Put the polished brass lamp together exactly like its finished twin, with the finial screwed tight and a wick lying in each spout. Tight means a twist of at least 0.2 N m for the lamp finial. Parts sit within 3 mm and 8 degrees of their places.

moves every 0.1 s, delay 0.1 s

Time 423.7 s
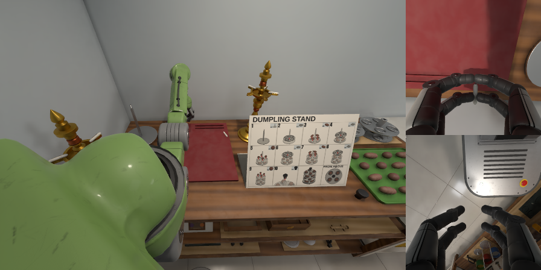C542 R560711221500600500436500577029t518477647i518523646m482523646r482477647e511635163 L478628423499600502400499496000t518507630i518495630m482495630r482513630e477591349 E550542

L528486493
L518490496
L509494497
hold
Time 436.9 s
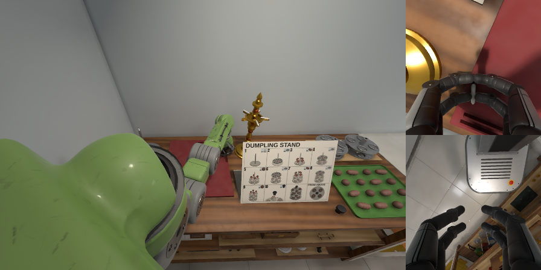C542 R560710222500600500436500577029t518477647i518523646m482523646r482477647e511634164 L535685414510599504408511462000t518506631i518493631m482490631r482510630e502608340 E550542

Li500505496m500507497r500494497
L500496498t500498498
L500492499
L500489499t500498499
L499488499
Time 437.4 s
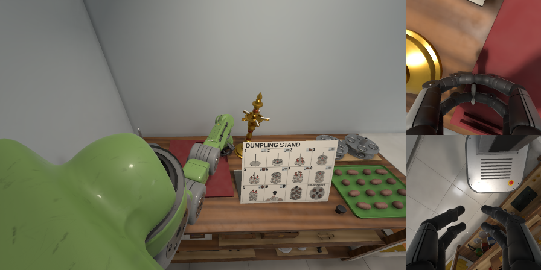C542 R559710221500600500436500577029t518477647i518523646m482523646r482477647e511633163 L535684413510599504408511462000t518507629i518495630m482492630r482509630e502608339 E550542

L499486498
L499481498500502500500
L495472496500510500500
L490463493500520501500
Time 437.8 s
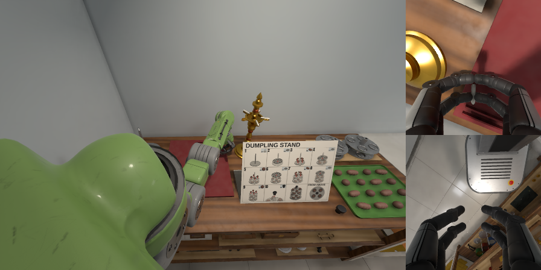C542 R559710221500600500436500577029t518477647i518523646m482523646r482477647e511633163 L534678413510599504408511463000t518507630i518495630m482492630r482509630e501606338 E550542

L485453491500531502500
L481445490500539503500
Re500499500 L480441492500542504500e495481503
L483440496500543504500
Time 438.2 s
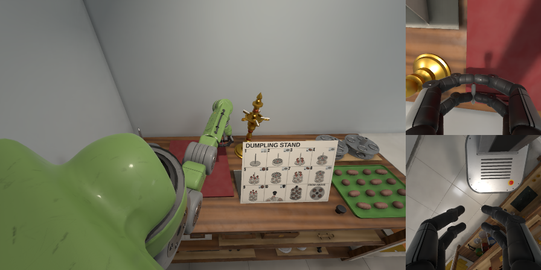C542 R559710221500600500436500577029t518477647i518523646m482523646r482477647e511633163 L529660410509600502400509503000t518507630i518495630m482492630r482509630e499602336 E550542

L489438501501541504500m500506497
L496437504502539503500
L507437506503536502500
L519441508502533502500
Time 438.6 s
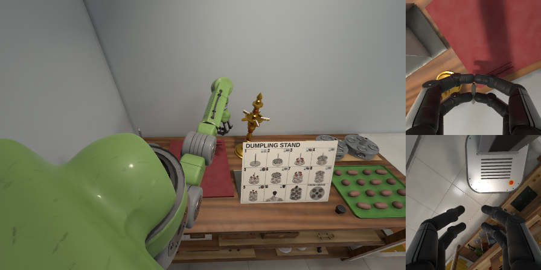C542 R560710221500600500436500577029t518477647i518523646m482523646r482477647e511634163 L524635410504600500418503558000t518507630i518495630m482492630r482509630e498591339 E550542

L533451507501528502500
L544462505501524501500
L546477501500519501500
L542489498500515502500
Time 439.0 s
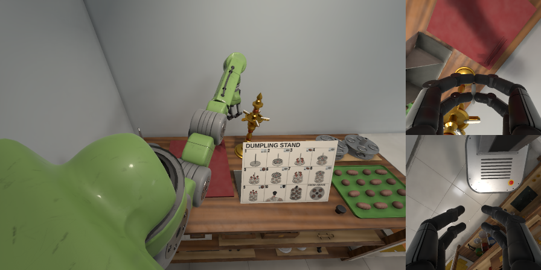C542 R560710221500600500436500577029t518477647i518523646m482523646r482477647e511633163 L536615414503600501450501586000t518507630i518495630m482492630r482509630e507574345 E550542

L532498496500510502500
L521502496501506501500
L510502498
hold
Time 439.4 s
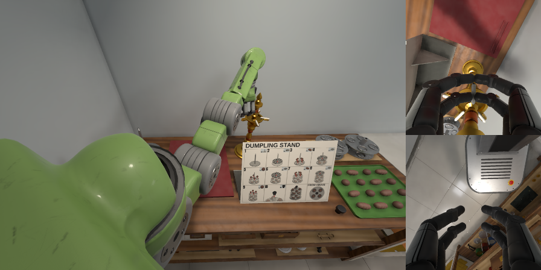C542 R559710221500600500436500577029t518477647i518523646m482523646r482477647e511633163 L550613413500600500465500594000t518507630i518495630m482492630r482509630e515568347 E550542

L500500499
hold
hold
hold
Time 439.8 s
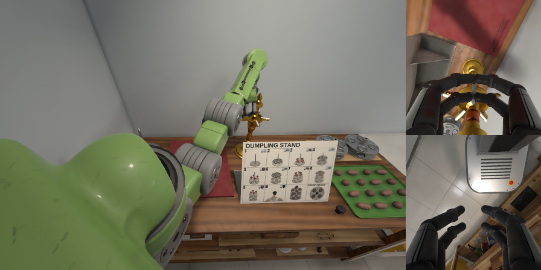C542 R559710221500600500436500577029t518477647i518523646m482523646r482477647e511633163 L551613413500600500465500594000t518507630i518495630m482492630r482509630e516569346 E550542

L500503498500503500500
L499508499500505500500
L499513499
L499514499
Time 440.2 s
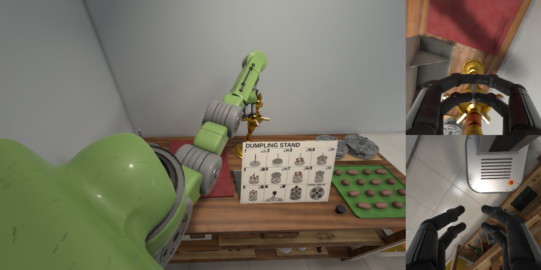C542 R559710221500600500436500577029t518477647i518523646m482523646r482477647e511633163 L551615413500600500469500595000t518507630i518495630m482492630r482509630e516570347 E550542

L500513498
L500509498
hold
hold
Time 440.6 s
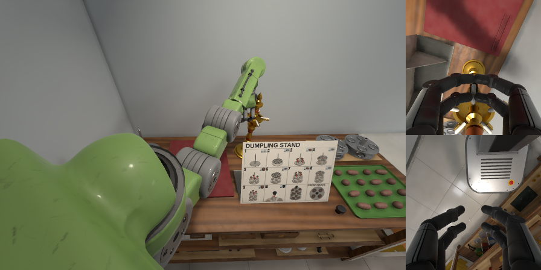C542 R559710221500600500436500577029t518477647i518523646m482523646r482477647e511633163 L551621413500600500469500595000t518507630i518495630m482492630r482509630e516575346 E550542

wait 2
Lt500499500i500503499m500505498r500496498
Lt500503500i500497500m500500499r500500499
Lt500507501i500491501m500494500r500505500
Lt500508501i500490500m500492500r500506500
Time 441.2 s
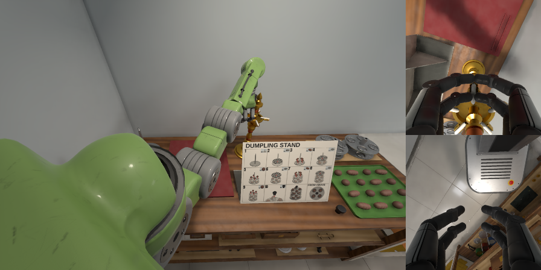C542 R559710221500600500436500577029t518477647i518523646m482523646r482477647e511633163 L551621413500600500469500595000t518508630i518494630m482492631r482510630e516575346 E550542

Li500492501r500506501
hold
Lr500501500
hold
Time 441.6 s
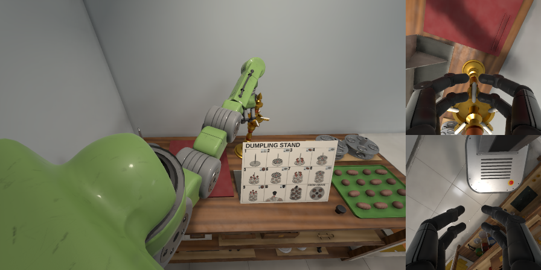C542 R559710221500600500436500577029t518477647i518523646m482523646r482477647e511633163 L551621413500600500469500595015t518516631i518484631m482484631r482516631e516575346 E550542

L500496499
Re500499501 L500489499e501495502
L497479497500502499500
L492470495500504498500
L491473495501504498500
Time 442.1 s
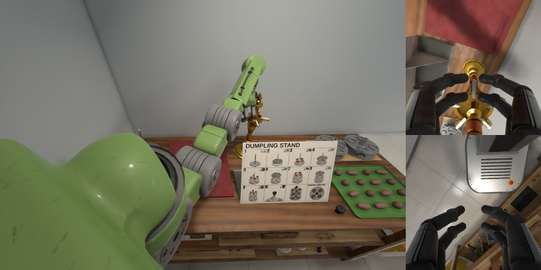C542 R559711221500600500436500577029t518477647i518523646m482523646r482477647e511633163 L551617413500600500470500595016t518516631i518484631m482484631r482516630e515573346 E550542

L494485497
hold
hold
hold
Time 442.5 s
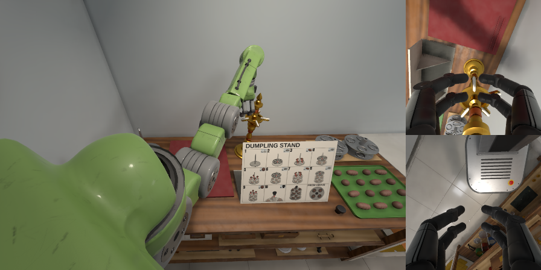C542 R559710221500600500436500577029t518477647i518523646m482523646r482477647e511633163 L548610413502600501473499596016t518516631i518484631m482484631r482516630e514570346 E550542

hold
hold
L499499497
hold
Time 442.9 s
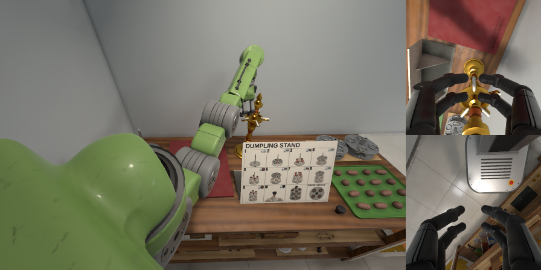C542 R559711221500600500436500577029t518477647i518523646m482523646r482477647e511633163 L548610412502600501473500596016t518516631i518484631m482484631r482516630e514570346 E550542

hold
hold
L490486495500501500500t500505500i500495500m500495500r500505500
L482475492t500511501i500489500m500489500r500511500
L481475492499498501500t500515502i500484501m500485501r500516501
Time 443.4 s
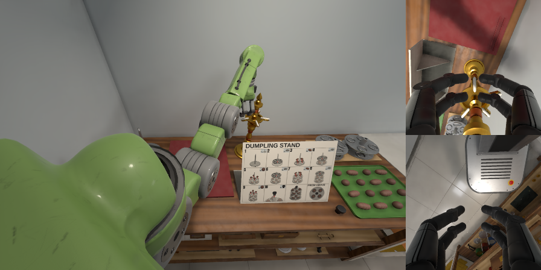C542 R559711221500600500436500577029t518477647i518523646m482523646r482477647e511633163 L547608412502600501474500597017t518517631i518483631m482483631r482517630e513569345 E550542

L486483493499495502500t500515506i500482508m500482508r500518508
L493491496499496502500t500512507
Lt500507505
hold
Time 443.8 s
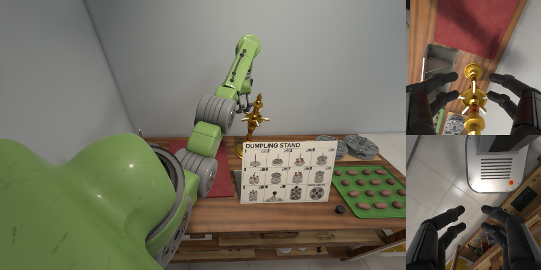C542 R560710221500600500436500577029t518477647i518523646m482523646r482477647e511633163 L542601410501600501470500595055t518535637i518464637m482464637r482536637e510563344 E550542

L500499498
hold
hold
hold
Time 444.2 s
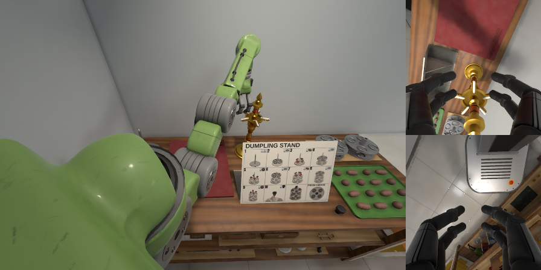C542 R559711221500600500436500577029t518477647i518523646m482523646r482477647e511633163 L541601410500600500470500595060t518538639i518462639m482462639r482538638e510563343 E550542

hold
L500499499
hold
hold
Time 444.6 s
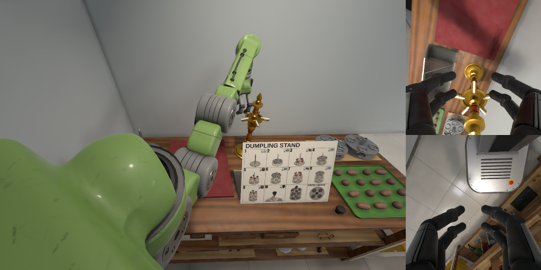C542 R559711221500600500436500577029t518477647i518523646m482523646r482477647e511633163 L541601410500600500470500595060t518538639i518462639m482462639r482538638e510563343 E550542

hold
hold
hold
hold
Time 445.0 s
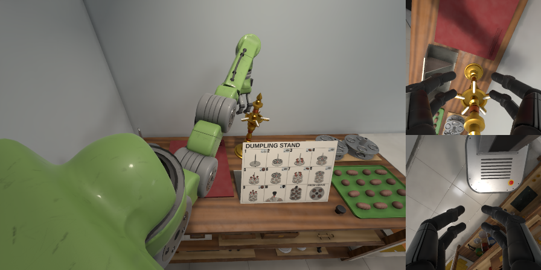C542 R559711221500600500436500577029t518477647i518523646m482523646r482477647e511633163 L541601410500600500470500595060t518538639i518462639m482462639r482538638e510563344 E550542

hold
hold
hold
hold
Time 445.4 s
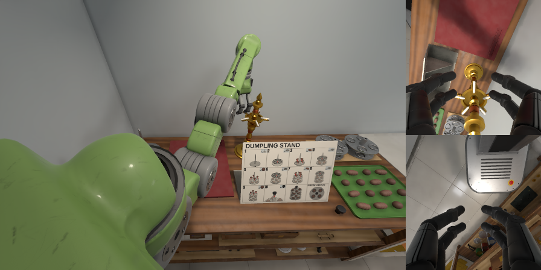C542 R559711221500600500436500577029t518477647i518523646m482523646r482477647e511633163 L541601410500600500470500595060t518538639i518462639m482462639r482538638e510563344 E550542

done
